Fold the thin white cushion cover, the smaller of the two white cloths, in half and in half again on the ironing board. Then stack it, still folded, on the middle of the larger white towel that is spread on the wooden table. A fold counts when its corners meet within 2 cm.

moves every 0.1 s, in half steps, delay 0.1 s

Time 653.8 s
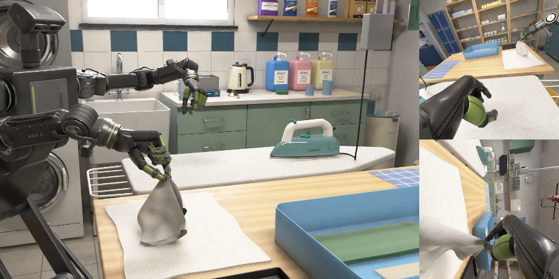C514 R476580477560568457571480567000t513540623i517553625m507545563r490543556l478542551e361562502 L481571644476589461436515575017t515476624i515431625m506457574r490460566l479461560e424552730

hold
hold
hold
hold
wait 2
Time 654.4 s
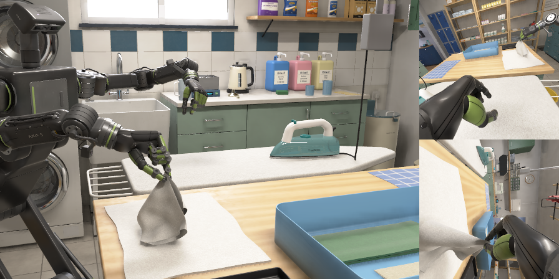C514 R476580477560568457571480567000t513540623i517553625m507545563r490543556l478542551e361562502 L481571644476589461436515575017t515476624i515431625m506457574r490460566l479461560e424552730

hold
hold
hold
hold
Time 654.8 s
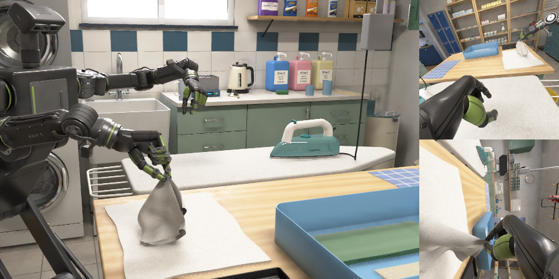C514 R476580477560568457571480567000t513540623i517553625m507545563r490543556l478542551e361562502 L481571644476589461436515575017t515476624i515431625m506457574r490460566l479461560e424552730

hold
hold
hold
hold
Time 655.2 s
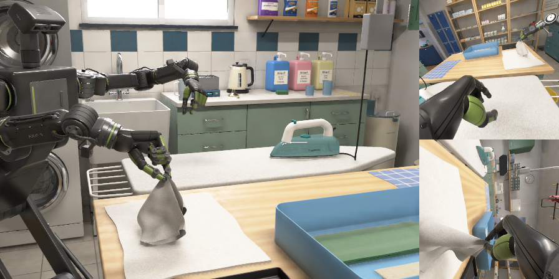C514 R476580477560568457571480567000t513540623i517553625m507545563r490543556l478542551e361562502 L481571644476589461436515575017t515476624i515431625m506457574r490460566l479461560e424552730

hold
hold
hold
hold
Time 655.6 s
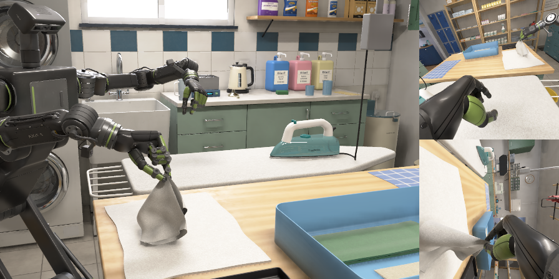C514 R476580477560568457571480567000t513540623i517553625m507545563r490543556l478542551e361562502 L481571644476589461436515575017t515476624i515431625m506457574r490460566l479461560e424552730

hold
hold
hold
hold
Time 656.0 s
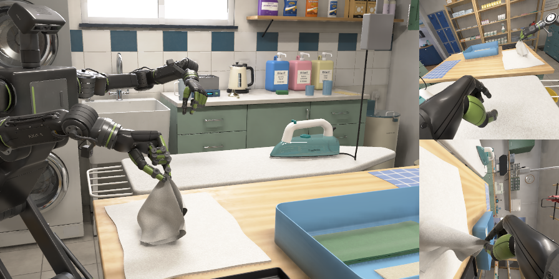C514 R476580477560568457571480567000t513540623i517553625m507545563r490543556l478542551e361562502 L481571644476589461436515575017t515476624i515431625m506457574r490460566l479461560e424552730

hold
hold
hold
hold
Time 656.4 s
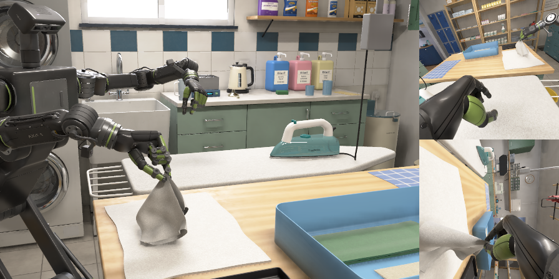C514 R476580477560568457571480567000t513540623i517553625m507545563r490543556l478542551e361562502 L481571644476589461436515575017t515476624i515431625m506457574r490460566l479461560e424552730

hold
hold
hold
hold
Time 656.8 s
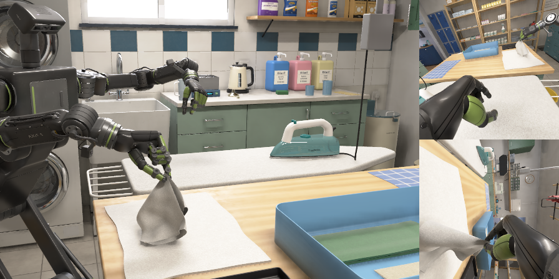C514 R476580477560568457571480567000t513540623i517553625m507545563r490543556l478542551e361562502 L481571644476589461436515575017t515476624i515431625m506457574r490460566l479461560e424552730

hold
hold
hold
hold
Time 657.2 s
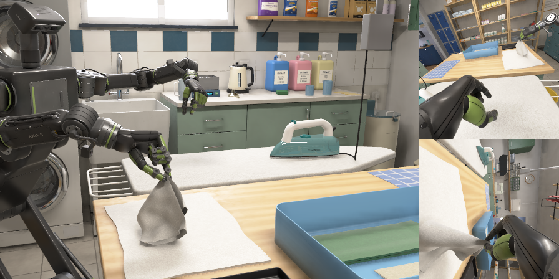C514 R476580477560568457571480567000t513540623i517553625m507545563r490543556l478542551e361562502 L481571644476589461436515575017t515476624i515431625m506457574r490460566l479461560e424552730

hold
hold
hold
R517518519495500505500
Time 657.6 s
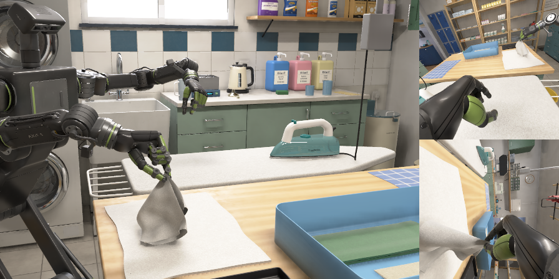C514 R476580477560568457571480567000t513540623i517553625m507545563r490543556l478542551e361562502 L481571644476589461436515575017t515476624i515431625m506457574r490460566l479461560e424552730

R534538537490500512500
R544548547487500514500
R542548545485500513500
R540550546485500513500
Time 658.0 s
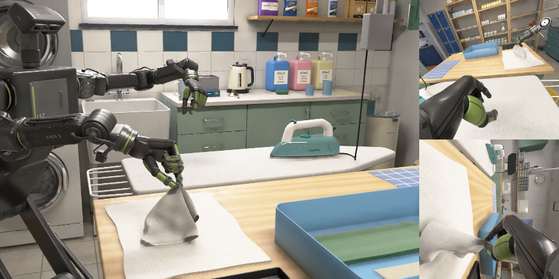C514 R483588484554569452572491568000t513540623i517553625m507545563r490543556l478542551e367562506 L481571644476589461436515575017t515476624i515431625m506457574r490460566l479461560e424552730

R537546542487500514500
R522528525492500509500
hold
R494498499
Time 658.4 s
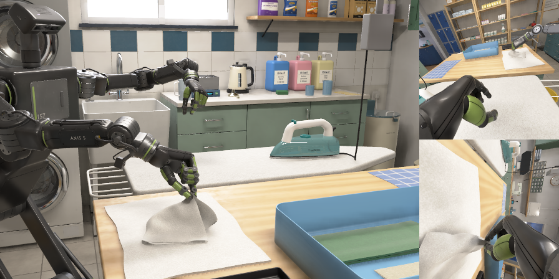C514 R490597491548570447573502569000t513540623i517553625m507545563r490543556l478542551e377563513 L481571644476589461436515575017t515476624i515431625m506457574r490460566l479461560e424552730

hold
hold
hold
hold
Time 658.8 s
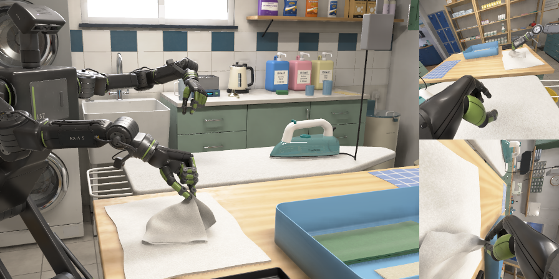C514 R490597491548570447573502569000t513540623i517553625m507545563r490543556l478542551e377563513 L481571644476589461436515575017t515476624i515431625m506457574r490460566l479461560e424552730

hold
hold
hold
hold
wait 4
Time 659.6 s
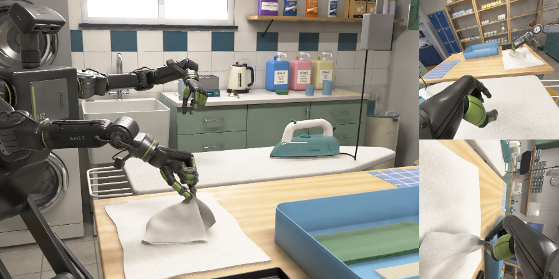C514 R490597491548570447573502569000t512540623i517553625m507545563r490543556l478542551e377563513 L481571644476589461436515575017t515476624i515431625m506457574r490460566l479461560e424552730

hold
hold
hold
hold
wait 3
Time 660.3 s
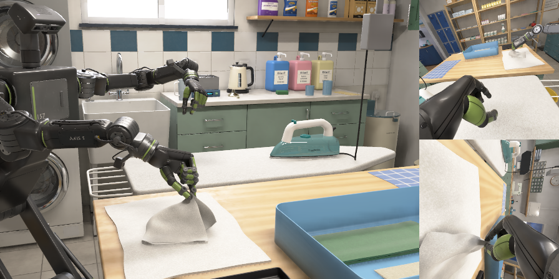C514 R490597491548570447573502569000t512540623i517553625m507545563r490543556l478542551e377563513 L481571644476589461436515575017t515476624i515431625m506457574r490460566l479461560e424552730

hold
hold
hold
hold
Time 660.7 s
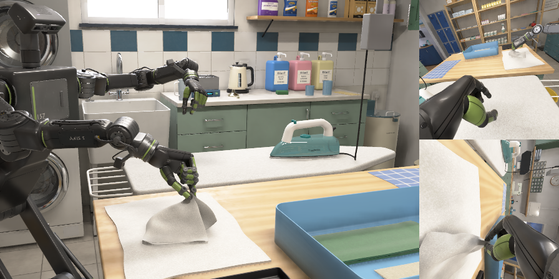C514 R490597491548570447573502569000t512540623i517553625m507545563r490543556l478542551e377563513 L481571644476589461436515575017t515476624i515431625m506457574r490460566l479461560e424552730

hold
hold
hold
hold
hold
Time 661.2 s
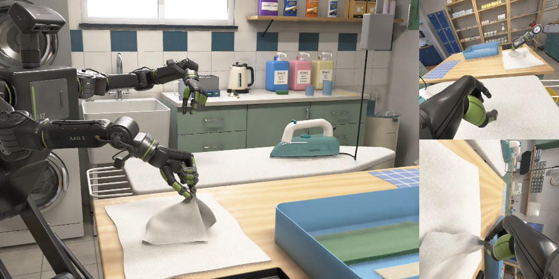C514 R490597491548570447573502569000t512540623i517553625m507545563r490543556l478542551e377563513 L481571644476589461436515575017t515476624i515431625m506457574r490460566l479461560e424552730

hold
hold
hold
hold
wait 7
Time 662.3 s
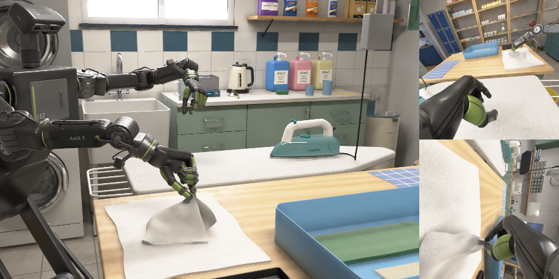C514 R490597491548570447573502569000t512540623i517553625m507545563r490543556l478542551e377563513 L481571644476589461436515575017t515476624i515431625m506457574r490460566l479461560e424552730

hold
hold
hold
hold
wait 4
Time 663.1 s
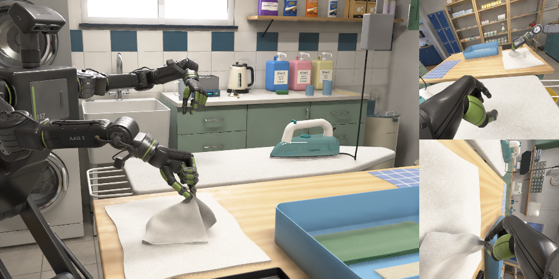C514 R490597491548570447573502569000t512540623i517553625m507545563r490543556l478542551e377563513 L481571644476589461436515575017t515476624i515431625m506457574r490460566l479461560e424552730

hold
hold
hold
hold
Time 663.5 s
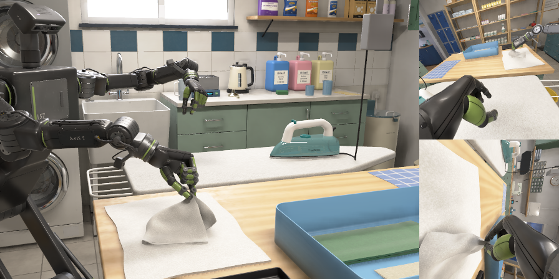C514 R490597491548570447573502569000t512540623i517553625m507545563r490543556l478542551e377563513 L481571644476589461436515575017t515476624i515431625m506457574r490460566l479461560e424552730

hold
hold
hold
hold
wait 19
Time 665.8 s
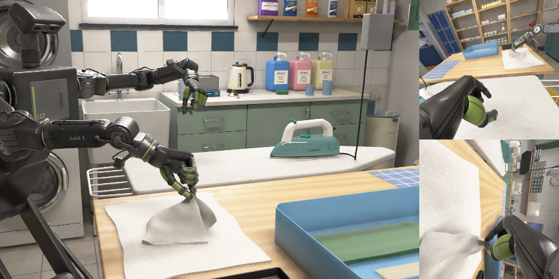C514 R490597491548570447573502569000t512540623i517553625m507545563r490543556l478542551e377563513 L481571644476589461436515575017t515476624i515431625m506457574r490460566l479461560e424552730

hold
hold
hold
hold
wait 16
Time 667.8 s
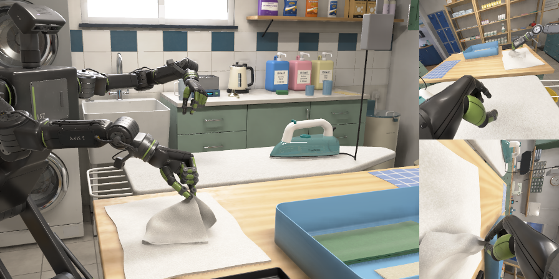C514 R490597491548570447573502569000t512540623i517553625m507545563r490543556l478542551e377563513 L481571644476589461436515575017t515476624i515431625m506457574r490460566l479461560e424552730

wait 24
R515522519493500507500
R534546537488500512500
R542552545487500514500
R537548540487500514500
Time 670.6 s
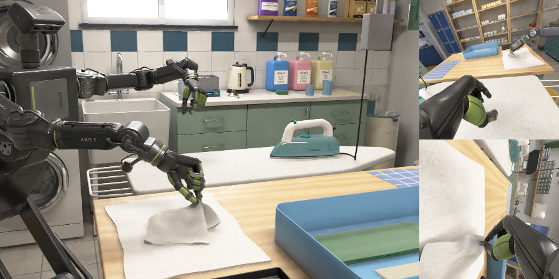C514 R494603495545569443572510569000t512540623i517553625m507545563r490543556l478542551e382563519 L481571644476589462436515575017t515476624i515431625m506457574r490460566l479461560e424552730

R519532526490500510500
R502510511t506522491
R494498499
hold
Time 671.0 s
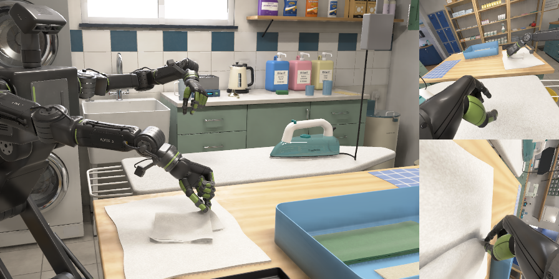C514 R499609500540568439571518568000t512540623i517553625m507545563r490543556l478542551e392562532 L481571644476589461436515575017t515476624i515431625m506457574r490460566l479461560e424552730

hold
hold
hold
hold
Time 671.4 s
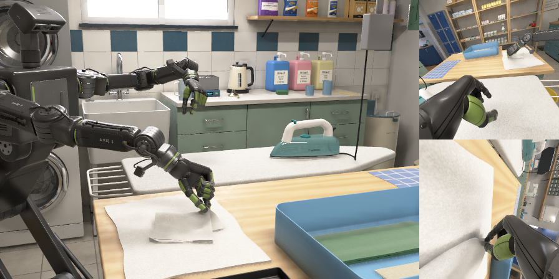C514 R499609500540568439571518568000t511541623i517553625m507545563r490543556l478542551e392562532 L481571644476589461436515575017t515476624i515431625m506457574r490460566l479461560e424552730

hold
hold
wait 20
R482478486505500493500
R468456474513500486500e444504418
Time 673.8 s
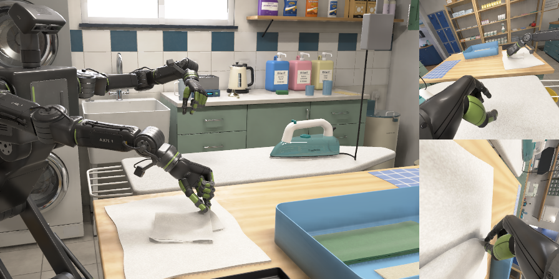C514 R499609500540568439571518568000t511541623i517553625m507545563r490543556l478542551e392562532 L481571644476589461436515575017t515476624i515431625m506457574r490460566l479461560e424552730

R453440458518500483500e431498412
R450432454518500481500e431498426
R447428449518500479500e433498434
R443424446518500479500
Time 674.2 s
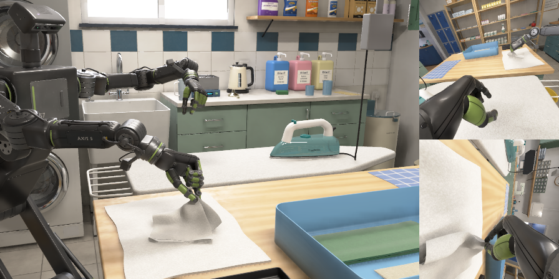C514 R491598492548569446573502569000t511541623i517553625m507545563r490543556l478542551e378563515 L481571643476589461436515575017t515476624i515431625m506457574r490460566l479461560e424552730

R443422446518498479500
R443428446518498481500
R442428442518500483500
R440426442515500485500
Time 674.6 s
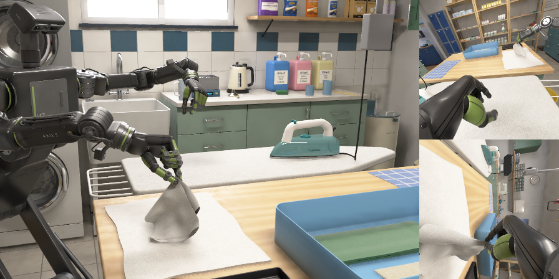C514 R480582481559568456571482568000t511540623i517553625m507545563r490543556l478542551e364562504 L481571644476589461436515575017t515476624i515431625m506457574r490460566l479461560e424552730

R440430442513500486500
R440432440510500490500
R444450440
R450468444502500498500e483478491
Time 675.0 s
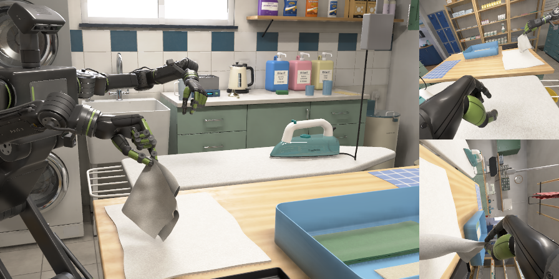C514 R468567468565566463569469565000t511540623i517553625m507545563r490543556l478542551e355560499 L481571644476589461436515575017t515476624i515431625m506457574r490460566l479461560e424552730

R460486452
R470498466
R483504482
R493504495
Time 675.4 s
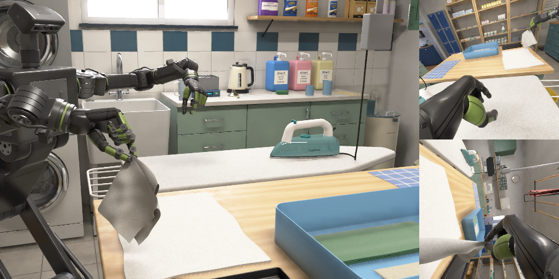C514 R459563458566566464568467565000t511540623i517553625m507545563r490543556l478542551e352557497 L481571644476589461436515575017t515476624i515431625m506457574r490460566l479461560e424552730

hold
R498498502
hold
hold
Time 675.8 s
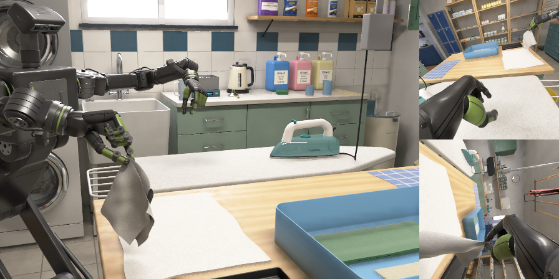C514 R459564457566566464569468565000t511540623i517553625m507545563r490543556l478542551e352558497 L481571644476589461436515575017t515476624i515431625m506457574r490460566l479461560e424552730

hold
hold
hold
hold
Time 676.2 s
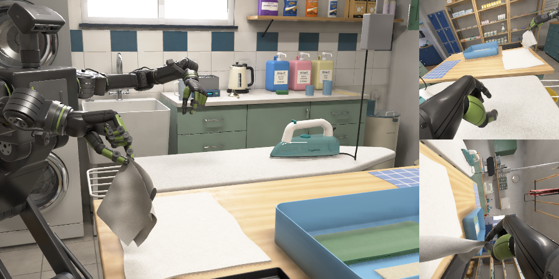C514 R459564457566566463569468565000t511540623i517553625m507545563r490543556l478542551e352558497 L481571643476589461436515575017t515476624i515431625m506457574r490460566l479461560e424552730

hold
hold
hold
hold
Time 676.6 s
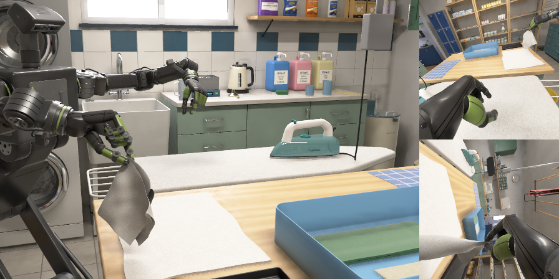C514 R459564457566566463569468565000t511540623i517553625m507545563r490543556l478542551e352558497 L481571644476589461436515575017t515476624i515431625m506457574r490460566l479461560e424552730

hold
hold
hold
hold
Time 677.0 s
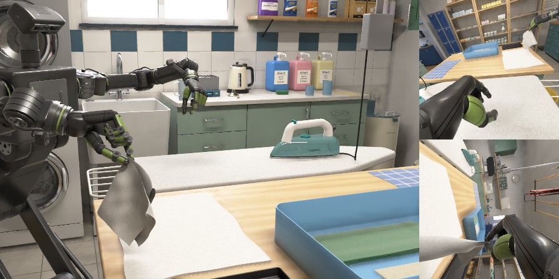C514 R459564457566566463569468565000t511540623i517553625m507545563r490543556l478542551e352558497 L481571644476589461436515575017t515476624i515431625m506457574r490460566l479461560e424552730

hold
hold
hold
hold
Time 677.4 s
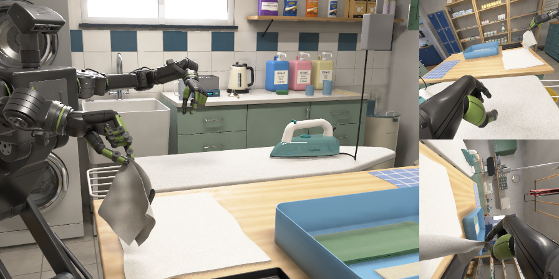C514 R459564457566566463569468565000t511540623i517553625m507545563r490543556l478542551e352558497 L481571644476589461436515575017t515476624i515431625m506457574r490460566l479461560e424552730

hold
hold
hold
hold
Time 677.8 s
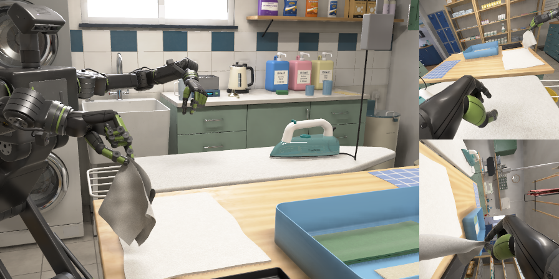C514 R459564457566566463569468565000t511540623i517553625m507545563r490543556l478542551e352558497 L481571644476589461436515575017t515476624i515431625m506457574r490460566l479461560e424552730

hold
hold
hold
hold
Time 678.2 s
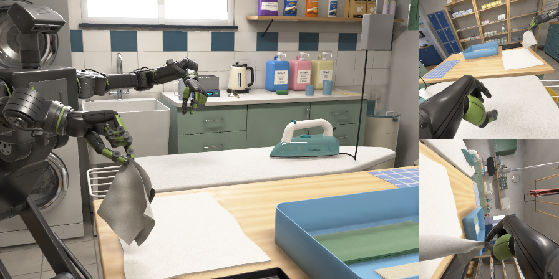C514 R459564457566566463569468565000t511540623i517553625m507545563r490543556l478542551e352558497 L481571644476589461436515575017t515476624i515431625m506457574r490460566l479461560e424552730

hold
hold
hold
hold
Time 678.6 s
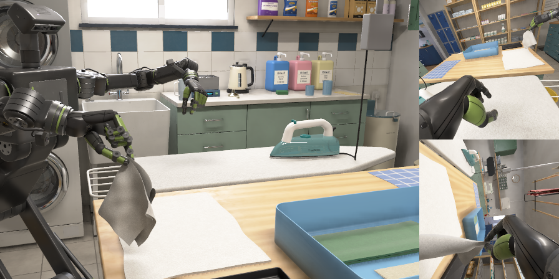C514 R459564457566566463569468565000t511540623i517553625m507545563r490543556l478542551e352558497 L481571644476589461436515575017t515476624i515431625m506457574r490460566l479461560e424552730

hold
hold
hold
hold
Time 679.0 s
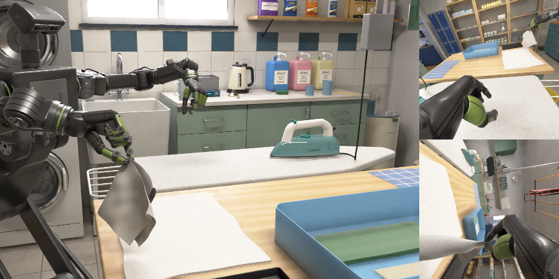C514 R459564457566566463569468565000t511540623i517553625m507545563r490543556l478542551e352558497 L481571644476589461436515575017t515476624i515431625m506457574r490460566l479461560e424552730

hold
hold
hold
hold
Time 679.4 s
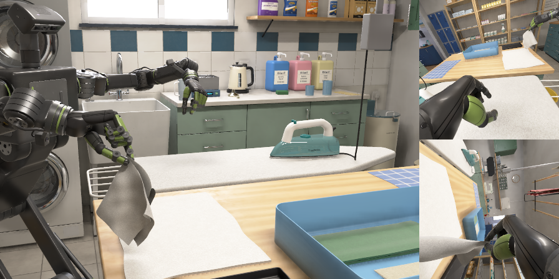C514 R459564457566566463569468565000t511540623i517553625m507545563r490543556l478542551e352558497 L481571644476589461436515575017t515476624i515431625m506457574r490460566l479461560e424552730

hold
hold
hold
hold
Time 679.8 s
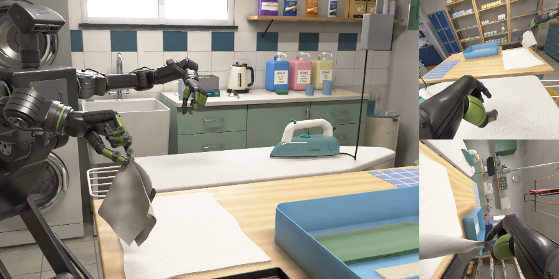C514 R459564457566566463569468565000t511540623i517553625m507545563r490543556l478542551e352558497 L481571644476589461436515575017t515476624i515431625m506457574r490460566l479461560e424552730

hold
hold
hold
hold
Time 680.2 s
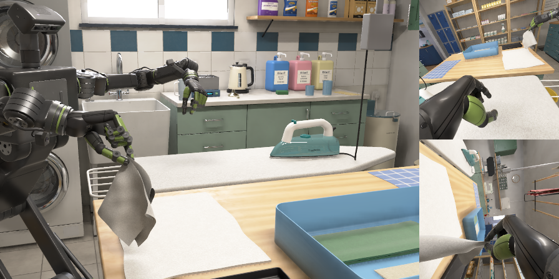C514 R459564457566566463569468565000t511541623i517553625m507545563r490543556l478542551e352558497 L481571644476589461436515575017t515476624i515431625m506457574r490460566l479461560e424552730

hold
hold
hold
hold
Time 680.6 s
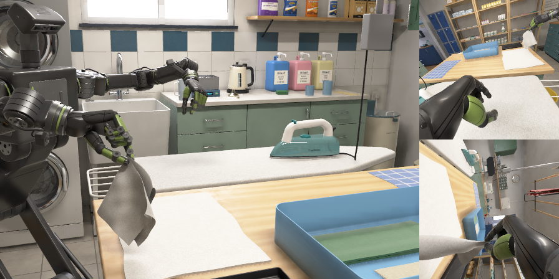C514 R459564457566566463569468565000t511541623i517553625m507545563r490543556l478542551e352558497 L481571644476589461436515575017t515476624i515431625m506457574r490460566l479461560e424552730

hold
hold
hold
hold
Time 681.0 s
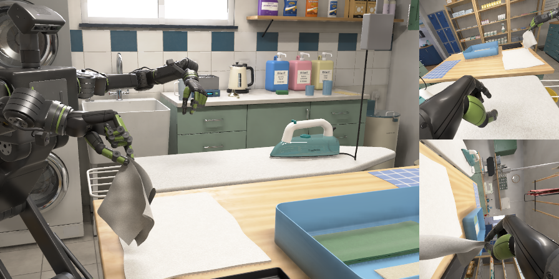C514 R459564457566566463569468565000t511541623i517553625m507545563r490543556l478542551e352558497 L481571644476589461436515575017t515476624i515431625m506457574r490460566l479461560e424552730

hold
hold
hold
hold
